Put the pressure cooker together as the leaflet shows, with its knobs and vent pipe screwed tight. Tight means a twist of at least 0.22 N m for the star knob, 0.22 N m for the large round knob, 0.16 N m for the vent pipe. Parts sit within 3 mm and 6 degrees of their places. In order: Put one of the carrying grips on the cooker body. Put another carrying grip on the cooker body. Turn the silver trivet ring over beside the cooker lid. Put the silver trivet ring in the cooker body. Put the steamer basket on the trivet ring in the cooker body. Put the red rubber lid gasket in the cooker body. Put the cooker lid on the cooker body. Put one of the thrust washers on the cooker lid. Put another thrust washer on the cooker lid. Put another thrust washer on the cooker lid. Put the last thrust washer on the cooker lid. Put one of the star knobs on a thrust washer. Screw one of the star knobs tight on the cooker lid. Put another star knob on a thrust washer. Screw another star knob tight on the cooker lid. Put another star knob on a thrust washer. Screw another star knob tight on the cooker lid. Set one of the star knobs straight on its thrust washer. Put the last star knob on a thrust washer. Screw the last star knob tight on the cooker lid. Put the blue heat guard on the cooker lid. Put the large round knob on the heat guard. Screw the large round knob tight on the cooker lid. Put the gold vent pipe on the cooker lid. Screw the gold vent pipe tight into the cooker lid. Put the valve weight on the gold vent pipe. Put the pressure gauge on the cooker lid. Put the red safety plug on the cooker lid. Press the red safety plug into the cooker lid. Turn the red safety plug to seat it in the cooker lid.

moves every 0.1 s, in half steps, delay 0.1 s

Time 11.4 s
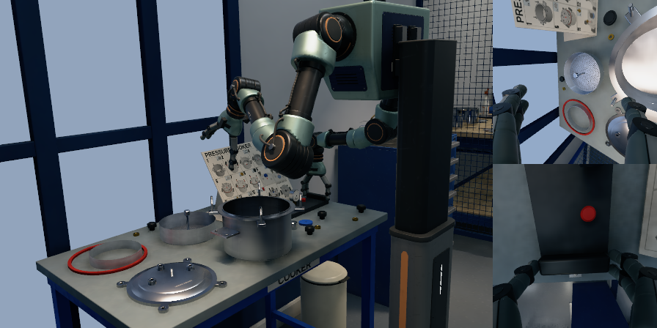C512 R570632702499600500428499570093t500443647i512554647m488554647e620557643 L476562595460581542556558441126t500575645i512426647m488426647e523551504

R502496498t500521500
R502486498t500525498i500478499m500478499
R502472496t500526498
R507452489
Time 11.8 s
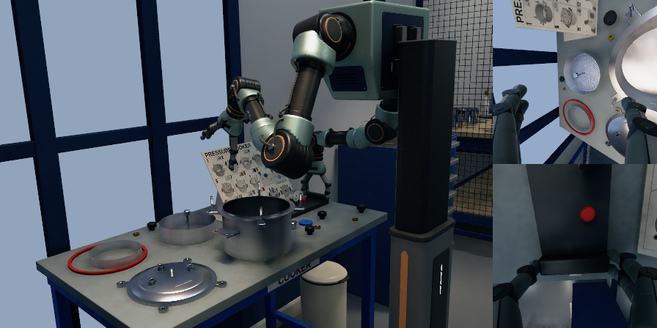C512 R570631702499600500428499570090t500445646i512552647m488552647e621557643 L476562595460581542556558441126t500575645i512426647m488426647e524551504

R514434477500504500500
R524422460500514500500
R531416443498524500500
R536414431498532500500
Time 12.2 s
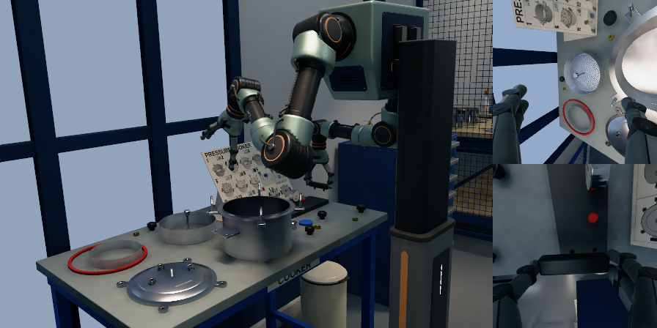C512 R573617695498600500433499574090t500445646i512552647m488552647e626559639 L476562595460581542556558441126t500575645i512426647m488426647e523551504

R536418429500536500500
R532430435500532498500
R527442444498522498500
R520458460498512500500
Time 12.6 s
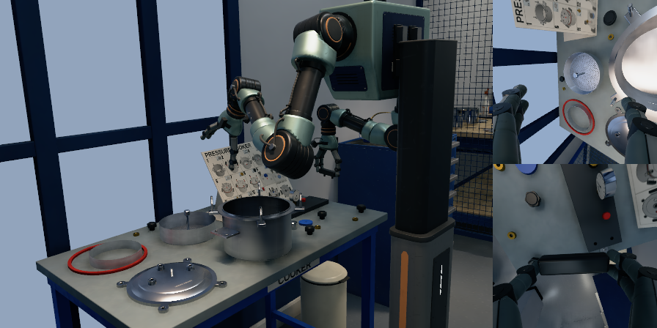C512 R580601681498600501452499588090t500445646i512552647m488552647e634561628 L476562595460581542556559441126t500575645i512426647m488426647e524551504

R514472473
R507486487
hold
R502498498
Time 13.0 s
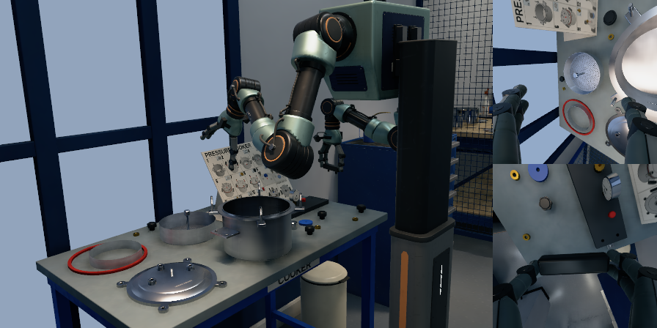C512 R582596676498600500455499589090t500445646i512552647m488552647e635561623 L476562595460581542556558441126t500575645i512426647m488426647e524551504

hold
hold
B498507505
B493518514
B488531524
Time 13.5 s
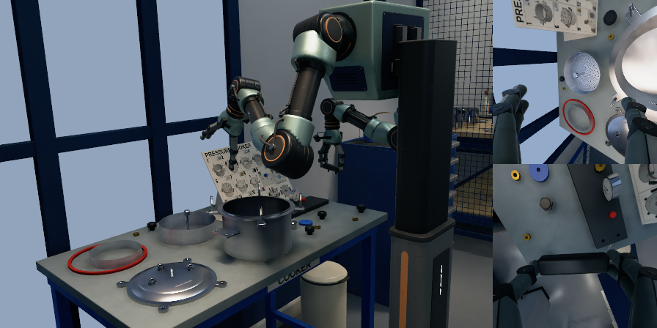C512 R582596676498600500455499589090t500445646i512552647m488552647e635561623 L476562594459581542556558441126t500575645i512426647m488426647e523551503

B483542533
B480551539
B477557544
B475560547
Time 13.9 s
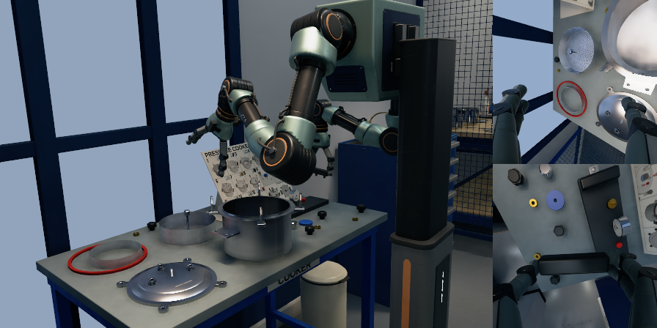C512 R565596658498600500447499585090t500445646i512552647m488552647e622561609 L467562567456581538561558447126t500575645i512426647m488426647e522550479

B475560547
B477554543
B480548539
B484541533
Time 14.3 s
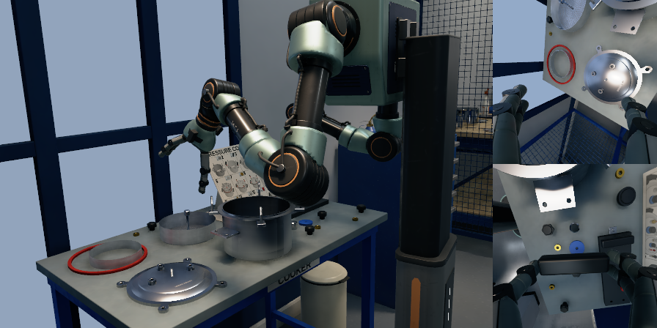C512 R542596626499600500436499577090t500445646i512552647m488552647e606561587 L457562522451581533568559456126t500575645i512426647m488426647e524550445

B488531524
B493518515
hold
hold
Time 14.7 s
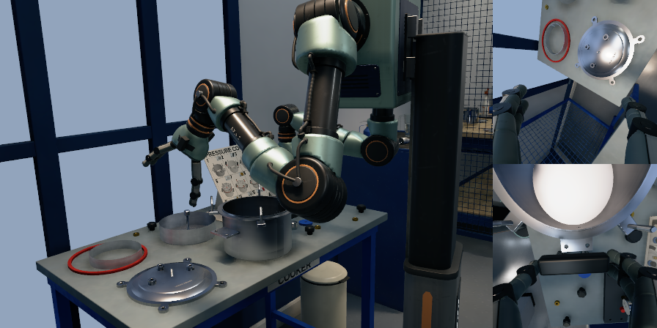C512 R532595607499600500430499572090t500445646i512552647m488552647e599561574 L455562497449581529571559461126t500575645i512426647m488426647e528551427

hold
hold
hold
hold
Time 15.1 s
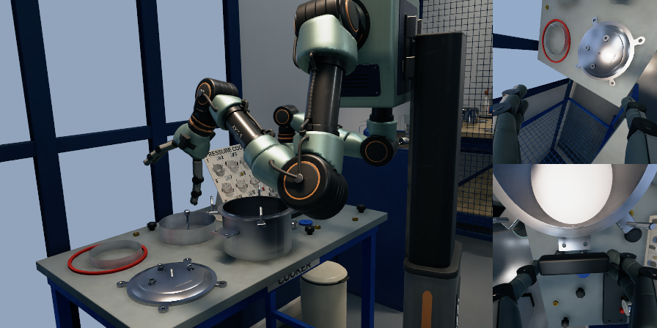C512 R532596610498600499430500572090t500445646i512552647m488552647e599561574 L455562500449581528571558461126t500575645i512426647m488426647e528551427

hold
hold
hold
R504510500
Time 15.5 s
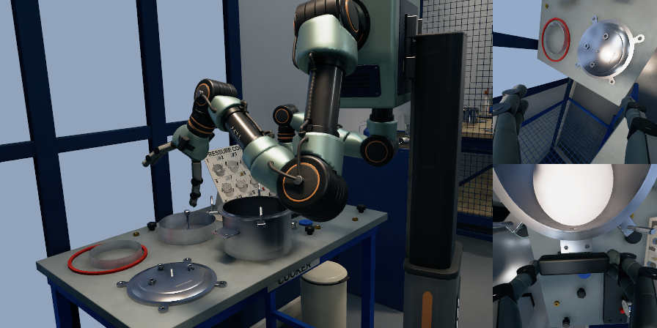C512 R532596608498600500430499572090t500445646i512552647m488552647e598561574 L455562498449581529571559461126t500575645i512426647m488426647e528551426

R505522494
R507532491
R505534490500498500500
R505530492
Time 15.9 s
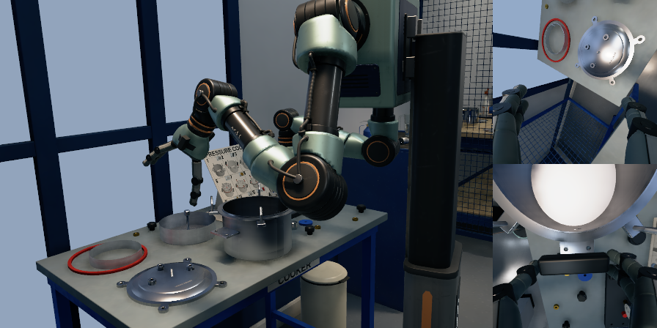C512 R532600608498600499430499572090t500445646i512552647m488552647e600561572 L455562499449581528571558461126t500575645i512426647m488426647e528551427

R502520498
R502510500
R502502500
hold
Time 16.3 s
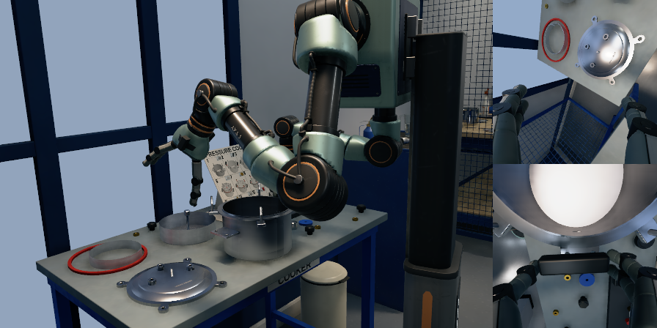C512 R533605607499600499430500571090t500445646i512552647m488552647e600561571 L455562499449581528571558461126t500575645i512426647m488426647e528551427

hold
R499510506500502502500
R495522514
R497526514500502502500
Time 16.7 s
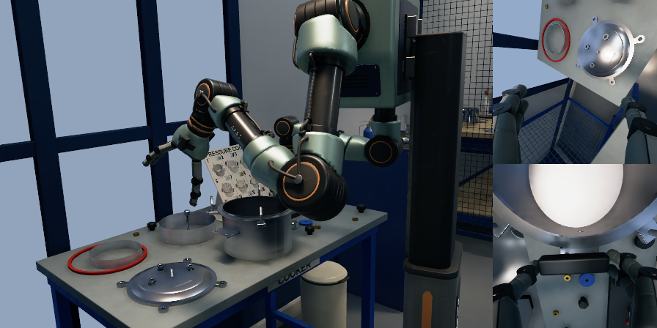C512 R532606607498600499430499571090t500445646i512552647m488552647e601561571 L455562499449581528571558461126t500575645i512426647m488426647e528551427

R497522510
R500520502
R502518498
R502516498
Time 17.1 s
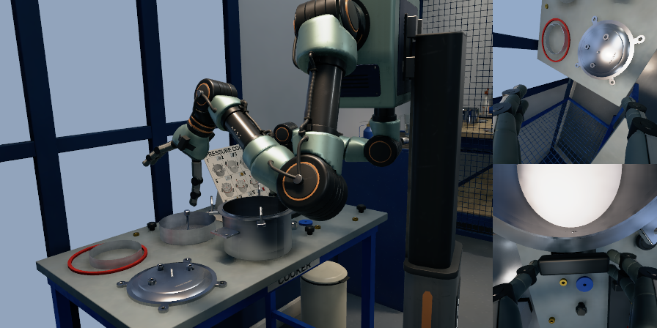C512 R531611609497600499431499572090t500445646i512552647m488552647e601561573 L455562499449581528571558461126t500575645i512426647m488426647e528551427

R502514498
hold
hold
R502506498
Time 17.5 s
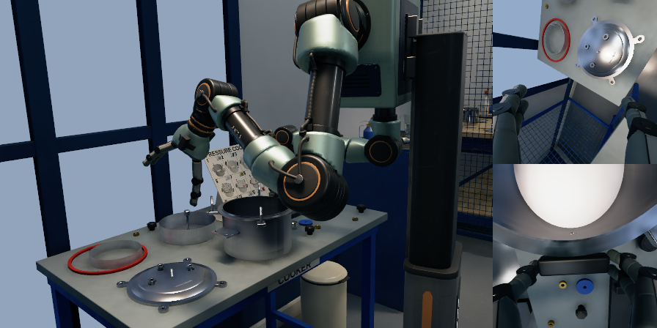C512 R531613609497600499431498572090t500445646i512552647m488552647e601561573 L455562499449581528571559461126t500575645i512426647m488426647e528551427

R502504498
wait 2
R504508498
R504512498
hold
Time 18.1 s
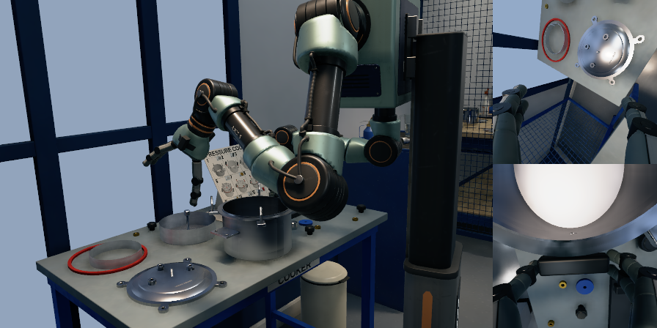C512 R531613609497600499431499572090t500445646i512552647m488552647e601561573 L455562499449581528571558461126t500575645i512426647m488426647e528551427

hold
R502510498
R502506498
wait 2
Rt500520500i500484500m500484500
Rt500507500i500495500m500495500
Rt500499500i500501500m500501500
